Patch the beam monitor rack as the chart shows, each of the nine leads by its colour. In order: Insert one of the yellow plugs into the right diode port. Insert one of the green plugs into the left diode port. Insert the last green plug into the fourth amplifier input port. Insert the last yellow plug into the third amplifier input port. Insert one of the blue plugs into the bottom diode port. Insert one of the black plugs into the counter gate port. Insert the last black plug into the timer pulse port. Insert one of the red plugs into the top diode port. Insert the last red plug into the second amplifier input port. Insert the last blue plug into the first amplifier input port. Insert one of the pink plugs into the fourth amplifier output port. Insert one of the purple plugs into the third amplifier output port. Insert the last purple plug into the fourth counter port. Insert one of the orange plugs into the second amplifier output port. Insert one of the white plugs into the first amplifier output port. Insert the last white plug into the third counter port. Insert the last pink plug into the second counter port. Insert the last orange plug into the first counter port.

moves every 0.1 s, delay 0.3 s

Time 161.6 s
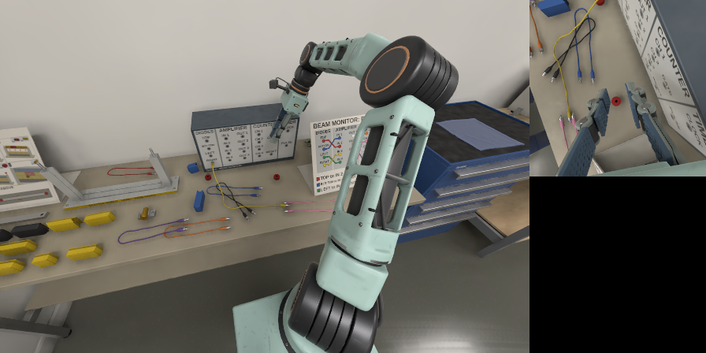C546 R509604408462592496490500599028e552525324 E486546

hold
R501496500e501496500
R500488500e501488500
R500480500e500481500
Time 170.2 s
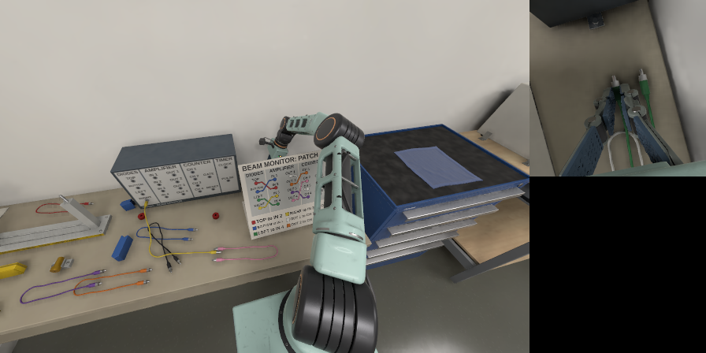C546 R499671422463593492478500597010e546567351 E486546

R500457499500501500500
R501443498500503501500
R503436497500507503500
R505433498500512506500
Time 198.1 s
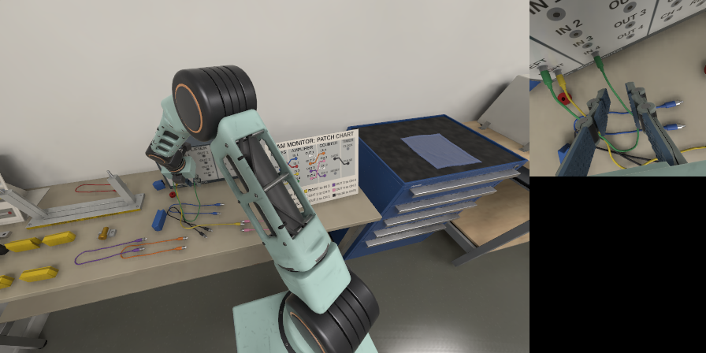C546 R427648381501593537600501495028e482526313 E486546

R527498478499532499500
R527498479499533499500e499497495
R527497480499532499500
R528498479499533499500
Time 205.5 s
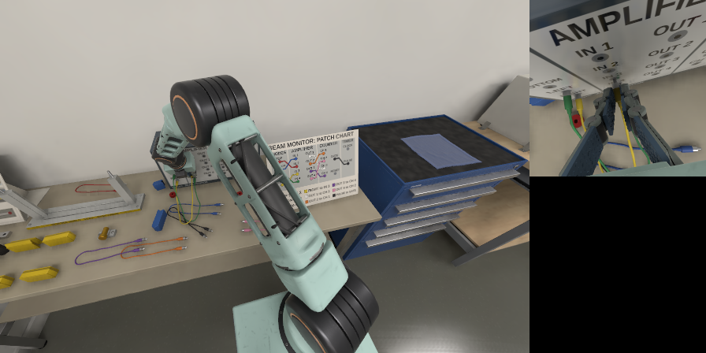C546 R417649398489586550597500523011e480534320 E486546

R498496509
R498497509
R498499509
R499500507
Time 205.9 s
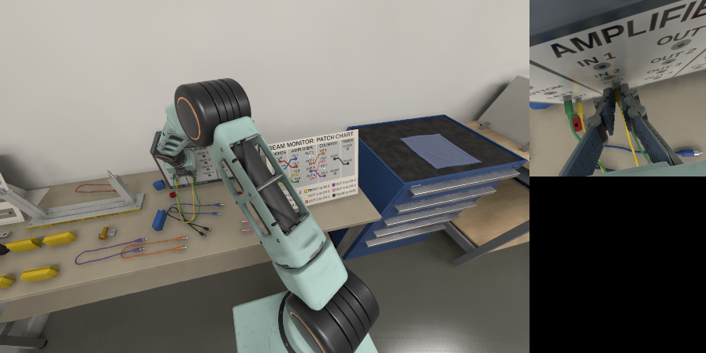C546 R417649400489586549597500523011e480535322 E486546

R500499504
R501499500502500501500
R501500497
R501499497
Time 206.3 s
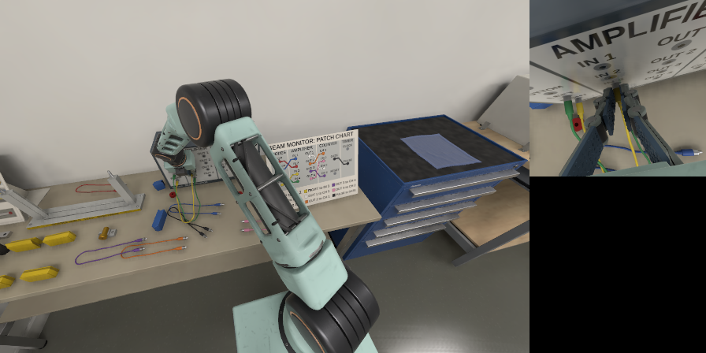C546 R417649400489586549597500523011e480535321 E486546

R501499497
hold
hold
R501499497499500500514
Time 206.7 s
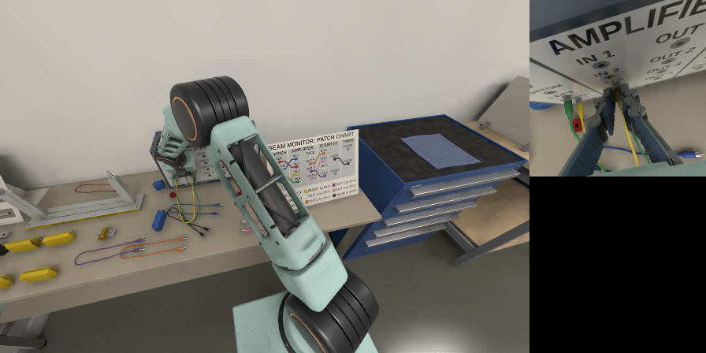C546 R417649399488585551597500523011e480534319 E486546

hold
hold
hold
hold
hold
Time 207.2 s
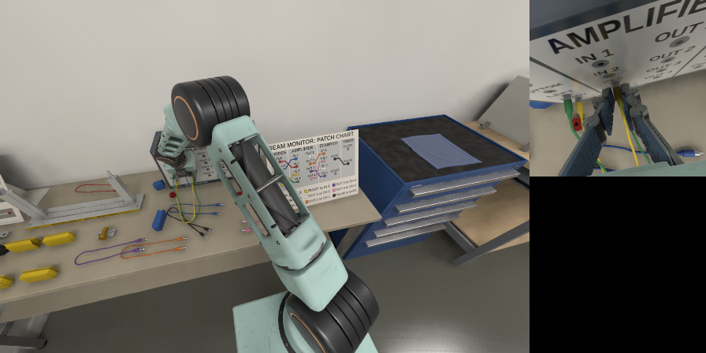C546 R417648399488586550597501523024e480534320 E486546

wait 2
R501494495500500500503e504495498
R503488488e506489492
R506483477500502500500e506481483
R508483467500505499500e504478477
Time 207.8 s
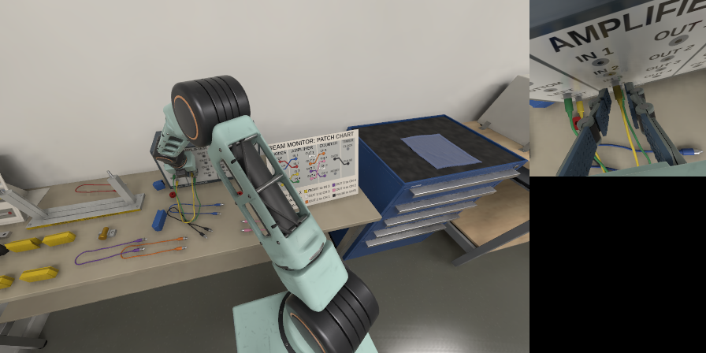C546 R417648398488586550597501523025e481533319 E486546

R510486465499514499500e497483475
R510493469497523500500
R509499477497528500500
R510501483497531500500
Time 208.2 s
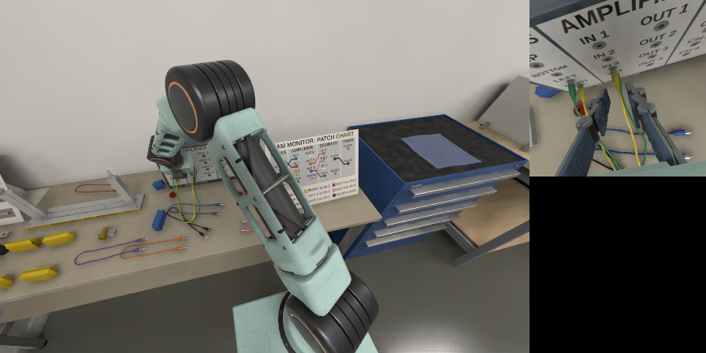C546 R419642389489586551598501520028e482526313 E486546

R509502486496531500500
R509502487496531500500
R508503488497531500500
R508503490498530501500
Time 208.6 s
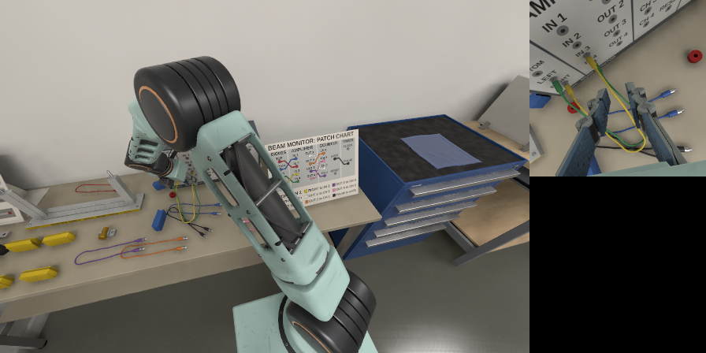C546 R424640378511588547597501476028e476527307 E486546

R508503492498530502500
R509503492497530502500
R509503491497530502500
R510503491498530502500
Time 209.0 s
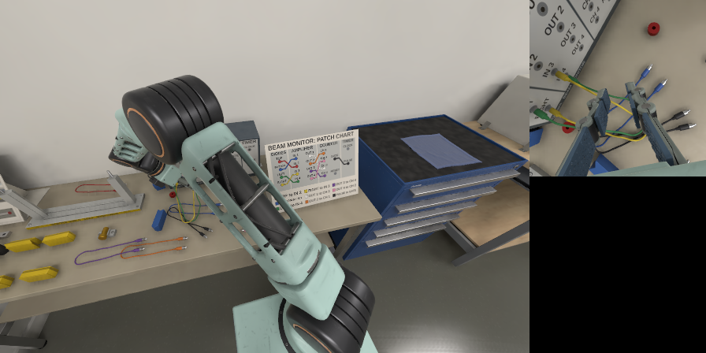C546 R428641373529589534576501435028e471533308 E486546

R510504491499530502500
R510505492499530502500e501509512
R510505492499529502500
R509507493499527502500
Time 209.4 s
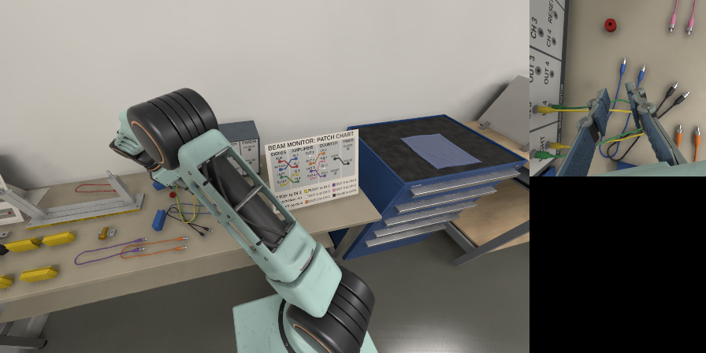C546 R432642370537591516539500408028e468537311 E486546

R506512494499520502500
R504516497499512501500
R502512499500506500500
R500504500
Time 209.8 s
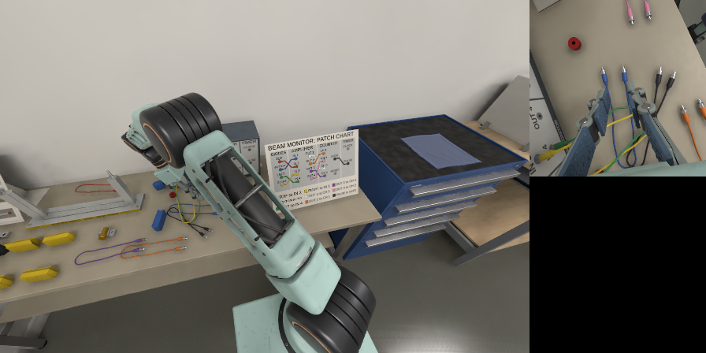C546 R436645367538592501502500400028e469539315 E486546

hold
hold
R506507499500498500500
R511516497500497500500
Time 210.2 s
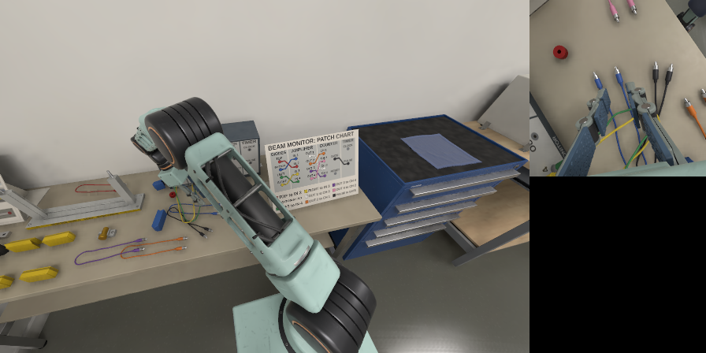C546 R437649366537593496490500400028e469542316 E486546

R515528497500496500500
R515538497500496500500
R511538498
R507531498
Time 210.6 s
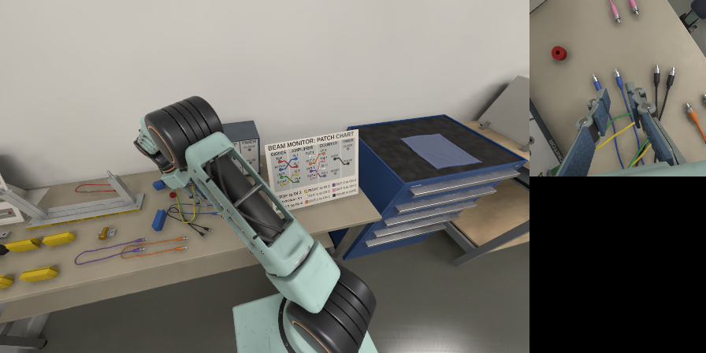C546 R439652365537593497493500400028e469541316 E486546

R504521499
R502513499
R500505500
hold
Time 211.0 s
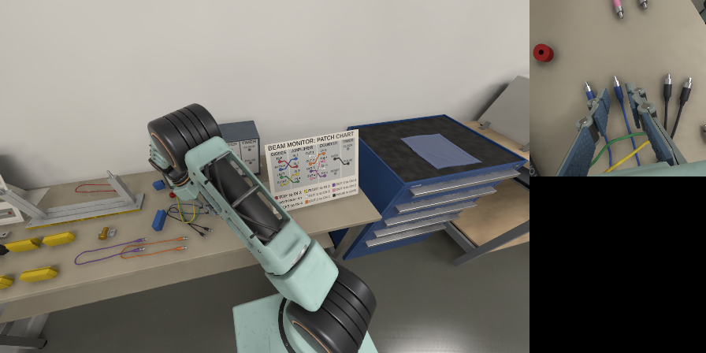C546 R445669364538593498496499400028e467547319 E486546

hold
R500501500500500500472
hold
hold
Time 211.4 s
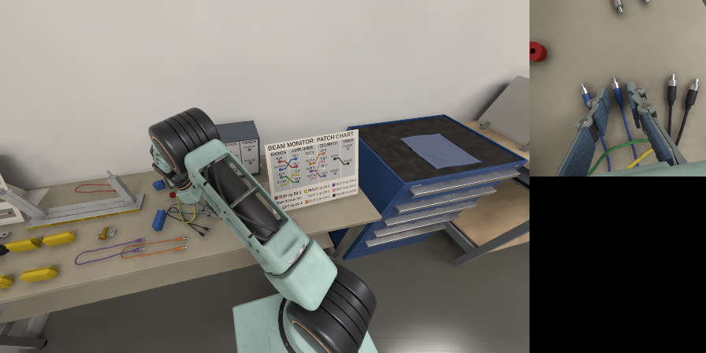C546 R445671364537593499496500400028e467547319 E486546

R500501499
hold
hold
hold
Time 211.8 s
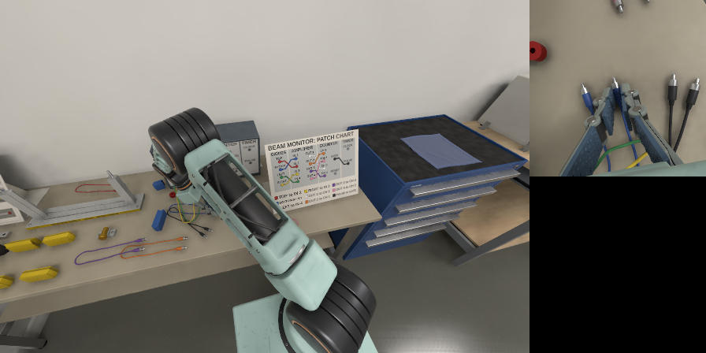C546 R445671364537593499496500400011e467547319 E486546

hold
hold
hold
R506494500
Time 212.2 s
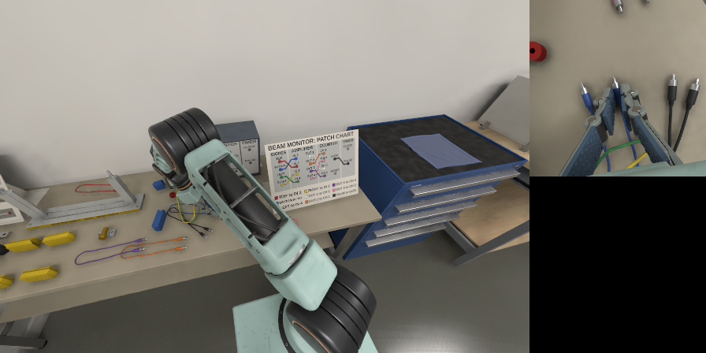C546 R445671364537593499496500400010e467547319 E486546

R513486500
R522474501e519474497
R529466501
R537457502
R543451502
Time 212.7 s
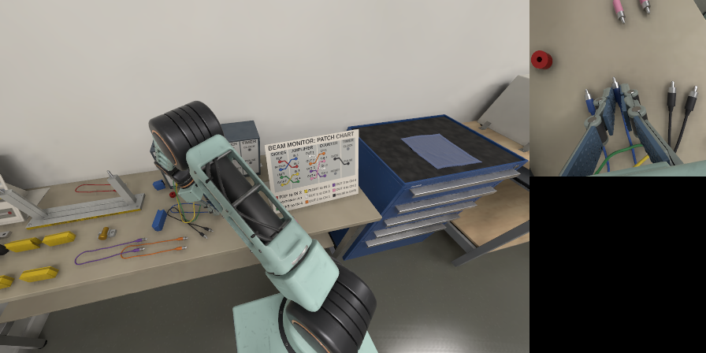C546 R450665364537593499496500400010e471541318 E486546

R546448502
R544447502499499499500
R537444505499497499500
R527441509500493498500
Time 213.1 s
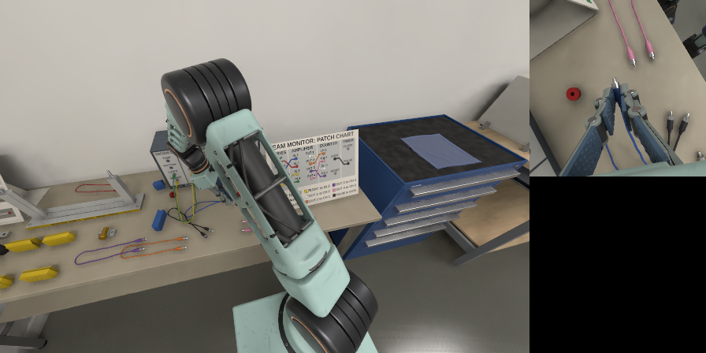C546 R465647365536593499496500400010e481528314 E486546

R507439516500487497500
R487440522499482497500
R476440526499479497500
R472440526500477498500
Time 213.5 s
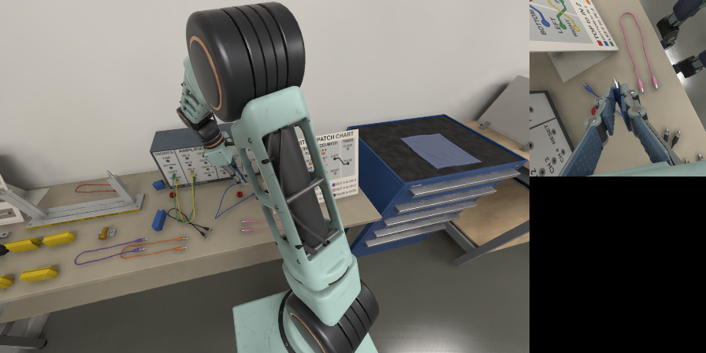C546 R479623368537593502504500400010e495514304 E486546

R472442524500476498500
R471441523500475498500
R471440523500476498500
R475440519500477498500
